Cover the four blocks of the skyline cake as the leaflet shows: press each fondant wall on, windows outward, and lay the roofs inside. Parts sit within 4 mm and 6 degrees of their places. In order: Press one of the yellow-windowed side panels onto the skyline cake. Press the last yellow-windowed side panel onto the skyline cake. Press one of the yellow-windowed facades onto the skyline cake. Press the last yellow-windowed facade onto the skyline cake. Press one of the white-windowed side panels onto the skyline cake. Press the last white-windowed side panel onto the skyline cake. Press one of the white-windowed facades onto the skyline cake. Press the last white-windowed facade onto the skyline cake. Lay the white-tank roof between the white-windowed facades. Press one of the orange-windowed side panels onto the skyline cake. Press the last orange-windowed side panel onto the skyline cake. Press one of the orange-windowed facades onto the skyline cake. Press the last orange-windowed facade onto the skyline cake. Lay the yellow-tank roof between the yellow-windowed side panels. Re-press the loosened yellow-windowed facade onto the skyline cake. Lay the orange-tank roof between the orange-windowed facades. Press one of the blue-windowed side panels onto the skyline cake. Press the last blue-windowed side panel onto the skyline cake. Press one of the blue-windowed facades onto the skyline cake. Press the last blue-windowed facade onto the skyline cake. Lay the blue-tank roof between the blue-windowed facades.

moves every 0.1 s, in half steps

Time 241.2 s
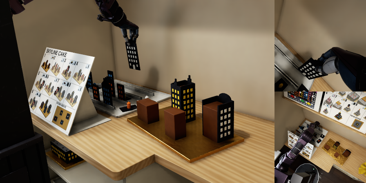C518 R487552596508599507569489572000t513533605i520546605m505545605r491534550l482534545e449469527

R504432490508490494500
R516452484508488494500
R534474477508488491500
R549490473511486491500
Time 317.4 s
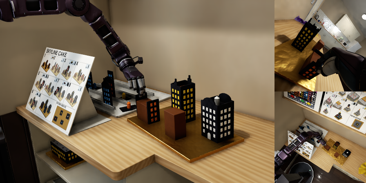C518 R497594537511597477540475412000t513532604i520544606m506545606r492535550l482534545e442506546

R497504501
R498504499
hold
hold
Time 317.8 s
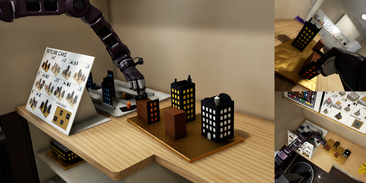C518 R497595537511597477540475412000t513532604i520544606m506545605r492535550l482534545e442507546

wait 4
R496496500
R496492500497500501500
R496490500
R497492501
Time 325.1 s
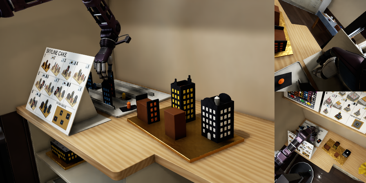C518 R464579557502600503454504411022t512522605i520556605m505556606r492534555l482533550e442487541

R435500557512540495500
R438502560513540493500
R442502560511540492500
R444502561511542492500
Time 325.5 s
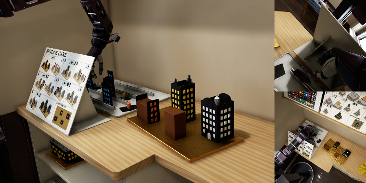C518 R452579569509599510430514429022t512522605i520556605m505556606r492534555l482533550e442486542

R446502562509540491500
R447502560509538491500
R452500559509534491500
R458500551506530492500
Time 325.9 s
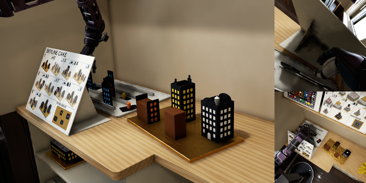C518 R443579581518598512416522449022t512522605i520556605m505556606r492534555l482533550e441486544

R467498542505524494500
R480498526505514496500
R490498511503506499500
hold
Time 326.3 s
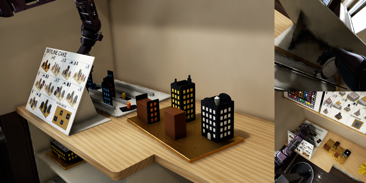C518 R440579585521597512413524457022t512522605i520556605m505556606r492534555l482533550e440487545

R498498499500500500500
hold
hold
B502498505
B507491519
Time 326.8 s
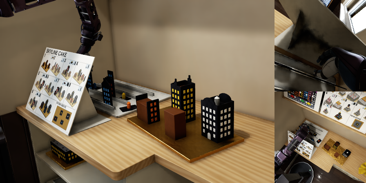C518 R439579586521597512413525456022t512522605i520556605m505556606r492534555l482533550e440487546

B515482537
B521475551
B525472559
R496502502 B524472558
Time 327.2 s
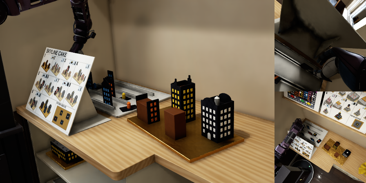C518 R425579613519597515421524444022t512522605i520556605m505556606r492534555l482533550e433488570

B520477548
B513484532
B505493514
hold
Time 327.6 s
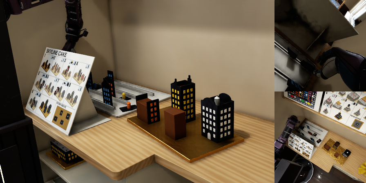C518 R416579626518597516426524438022t512522605i520556605m505556606r492534555l482533550e426487586

hold
hold
hold
hold
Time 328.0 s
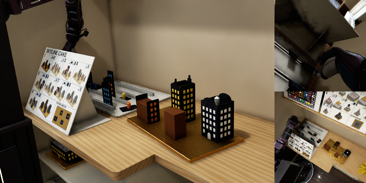C518 R416579625518597516426524438022t512522605i520556605m505556606r492534555l482533550e426487586

hold
hold
hold
hold
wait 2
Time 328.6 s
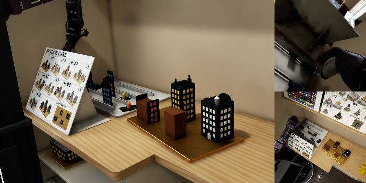C518 R416579625518597516426524438022t512522605i520556605m505556606r492534555l482533550e426487586

hold
hold
R497518500
R496540502
R495558503
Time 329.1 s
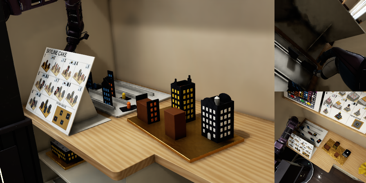C518 R416582625518597516426524438022t512522605i520556605m505556606r492534555l482533550e426490587

R496562502
R497556500
R497548497
R497538497
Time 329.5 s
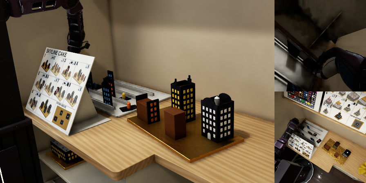C518 R416595625518597516426524438022t512522605i520556605m505556606r492534555l482533550e426499589

R498528499
R498516499
hold
hold
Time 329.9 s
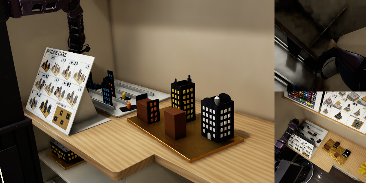C518 R416598625518597516426524438022t512522605i520556605m505556606r492534555l482533550e425502590

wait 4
Rt500505500i500495500m500494500
hold
Rt500505500i500494500m500494500
Rt500505500i500494500m500494500
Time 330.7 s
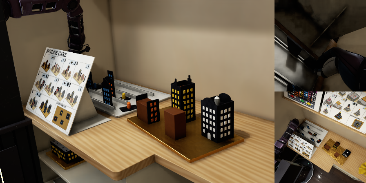C518 R416598625518597516426524438013t513526605i520552605m505551606r492534555l482533550e425502590

Rt500505500i500494500m500494500
Rt500505500i500494500m500494500
Rt500505500i500494500m500495500
Rt500503499i500498499m500498499
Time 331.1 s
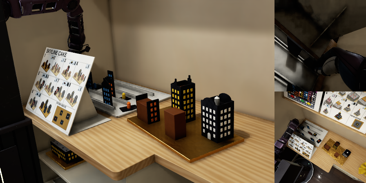C518 R416597625518597516426524438002t513530605i520545606m505545607r492534555l482533550e425502590

Rt501507497i499497498m500497497r500500498l500500499
Ri499498498l500500498
Ri499500498r500500497
Ri500500499m500499500l501500498
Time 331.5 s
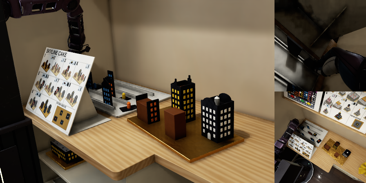C518 R416598625518597516426524438001t513530604i520544606m505544605r492534553l482533548e425502590

hold
Rr500500498l500500498
Ri499497499m500497499
R497494500
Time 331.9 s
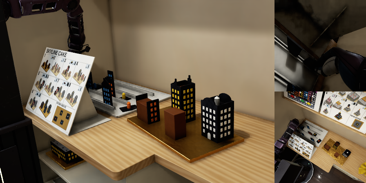C518 R416598625518597516426524438002t513531604i520546606m505545605r492534551l482533546e425502590

R497474500
R497454500r499501499l500501499
R498444499500504500500
R498446499500510500500
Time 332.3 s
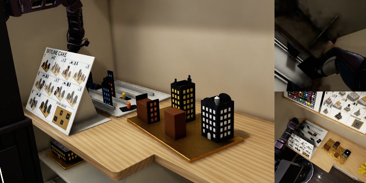C518 R416589625518597516425525439001t513532604i520545606m505545606r491534550l482534545e426496589

R497456497500520500500
R497462497500528500500
R497464497500536500500
R497460497500540500500
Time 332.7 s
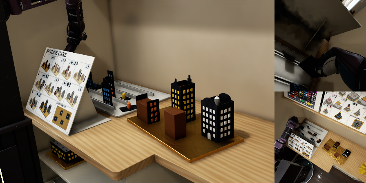C518 R416582625521597513414525455001t513532604i520545606m505545606r491535550l482534545e426489587

R498458499499544502500
R498456499499544502500
R500458500500544500500
R498458499500542500500
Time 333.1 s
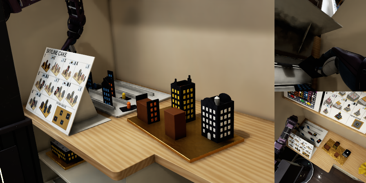C518 R416574624524597506405524482001t513532604i520545606m505545606r491535550l482534545e426481583

R497458500500542500500
R500458500500544500500
R498460499500544500500
R497460500500542500500
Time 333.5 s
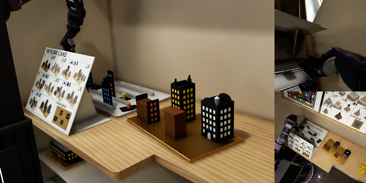C518 R416566624524597499403524510001t513532604i520545606m505545606r491535550l482534545e425473580

R497458500500542500500t500504499
R497460500500540500500
R500464497500538500500
R504468498502536501500
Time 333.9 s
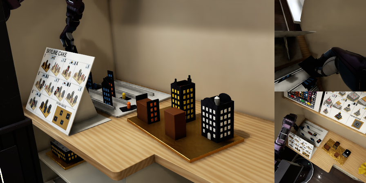C518 R415559624523597492409524535001t513531604i520545606m505545606r491535550l482534545e423466576

R511476494502534501500
R519484490500534500500
R526490485500536500500
R534494482500538500500
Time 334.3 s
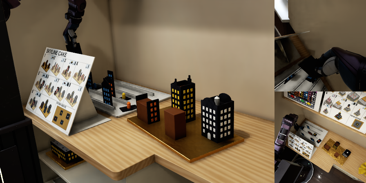C518 R419556622520597488420524555001t513531604i520545606m505545606r491535550l482534545e423462572

R541498477500538500500
R545498476500540500500e514496475
R547498477500542500500e514496475
R548498475500544500500e510496477
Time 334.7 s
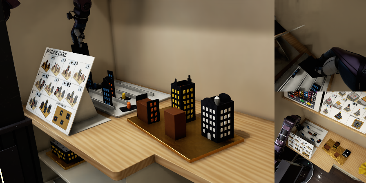C518 R428556617515597483438523575001t513531604i520545606m505545606r491535550l482534545e425460567

R546498474498544499500e507496480
R545498476498544499500e506496481
R545498476500542500500e504494483
R545498476501542498500
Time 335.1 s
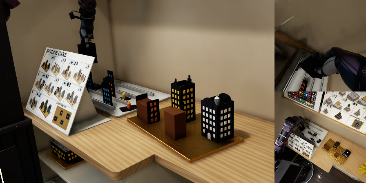C518 R437556612510597479462523589001t513531604i520545606m505545606r491535550l482534545e426459563

R545498476501542498500
R545496476500544500500
R547496477500542500500
R547498477498542499500
